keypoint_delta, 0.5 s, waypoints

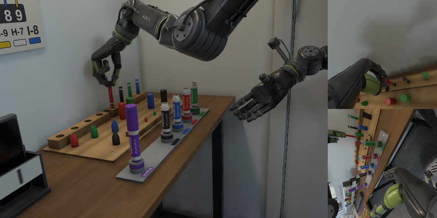R 199 212 744, -67 -8 -74, -49 79 37, 96, tips 15 -12 123, 21 106 124, 4 106 125, -13 107 122, -28 104 102. L -178 193 906, 0 100 1, 99 0 -11, 3, tips 15 -37 124, 24 -57 125, 6 -53 124, -10 -42 56, -22 -42 51. Camera 1045, -2 30 95, 100 6 0

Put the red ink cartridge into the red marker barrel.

R500500500500500500500500500t500500500 L522461490498501499507501500t501492497i499506498m500502499r500500500l501501500
